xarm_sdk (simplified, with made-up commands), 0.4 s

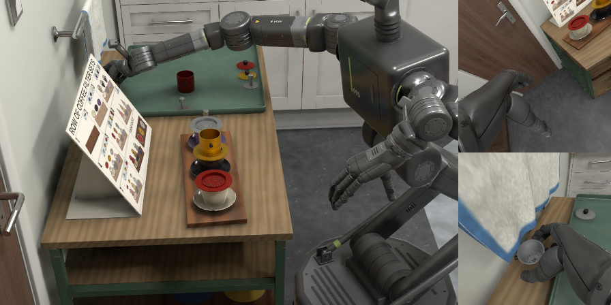R 697 -662 44, 69 -14 -71, -20 -98 0, 71, tips 15 3 125, 24 88 125, 6 89 125, -10 40 66, -21 39 59. L 354 418 243, 0 0 -100, -94 34 0, 96, tips 15 12 123, 21 -106 124, 4 -106 125, -13 -107 122, -28 -104 102. Base. Camera 980 1368 1099, -28 -78 -56, -94 35 -2
right.set_servo_cartesian([696.6, -661.6, 44.4, 180.0, -44.8, -11.7])
right.set_gripper_position(625)
right.move_thumb(15.3, 2.8, 124.7)
right.move_index(23.9, 87.5, 125.2)
right.move_middle(6.0, 89.2, 125.2)
right.move_ring(-10.0, 40.0, 65.9)
right.move_little(-21.1, 39.5, 59.3)
left.set_servo_cartesian([353.6, 418.2, 242.9, 179.9, 0.0, -109.9])
left.set_gripper_position(850)
left.move_thumb(15.0, 12.0, 123.1)
left.move_index(21.1, -105.7, 124.2)
left.move_middle(4.0, -106.2, 125.3)
left.move_ring(-12.5, -106.9, 121.5)
left.move_little(-28.1, -104.4, 102.2)
base.move(0.0, 0.0, 0.0)

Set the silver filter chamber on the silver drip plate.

right.set_gripper_position(516)
right.move_thumb(15.3, 7.5, 124.7)
right.move_index(23.9, 78.3, 125.2)
right.move_middle(5.9, 80.9, 125.2)
right.move_ring(-10.0, 39.9, 65.8)
right.move_little(-20.9, 39.5, 59.4)
left.set_servo_cartesian([353.6, 418.0, 243.0, 179.9, -0.1, -109.9])
base.move(0.1, 0.0, 0.0)
